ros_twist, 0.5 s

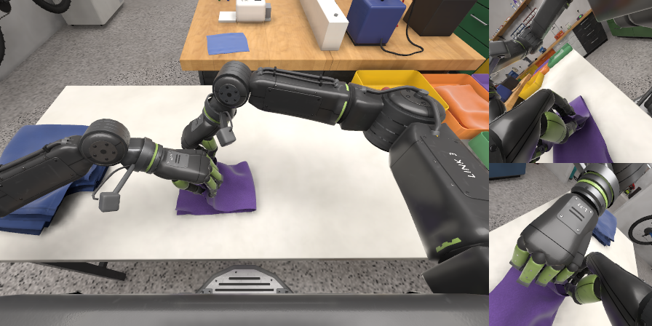R 406 97 74, 0 -14 -99, -4 99 -14, 0, tips 15 44 123, 21 57 126, 4 54 125, -12 50 121, -27 52 109. L 315 90 72, 1 -21 -98, -4 98 -21, 1, tips 15 -42 122, 21 -58 125, 4 -58 124, -13 -54 122, -28 -56 109. Base. Head 0 55. Camera 94 2 509, 57 0 -82, 0 -100 0

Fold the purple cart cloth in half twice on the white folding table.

right_twist: {linear: {x: 0.001, y: 0.050, z: -0.052}, angular: {x: -0.04, y: -0.01, z: 0.00}}
right_gripper: {position: 0.000}
right_thumb: {thumb_x: 0.000, thumb_y: 0.000, thumb_z: 0.000}
right_index: {index_x: 0.000, index_y: 0.000, index_z: 0.000}
right_middle: {middle_x: 0.000, middle_y: 0.000, middle_z: 0.000}
right_ring: {ring_x: 0.000, ring_y: 0.000, ring_z: 0.000}
right_little: {little_x: 0.000, little_y: 0.000, little_z: 0.000}
left_twist: {linear: {x: -0.002, y: 0.045, z: -0.051}, angular: {x: -0.01, y: 0.00, z: 0.00}}
left_gripper: {position: 0.000}
left_thumb: {thumb_x: 0.000, thumb_y: 0.000, thumb_z: 0.000}
left_index: {index_x: 0.000, index_y: 0.000, index_z: 0.000}
left_middle: {middle_x: 0.000, middle_y: 0.000, middle_z: 0.000}
left_ring: {ring_x: 0.000, ring_y: 0.000, ring_z: 0.000}
left_little: {little_x: 0.000, little_y: 0.000, little_z: 0.000}
cmd_vel: {linear: {x: 0.000, y: 0.000}, angular: {z: 0.000}}
head: {pan: 0.00, tilt: 0.00}
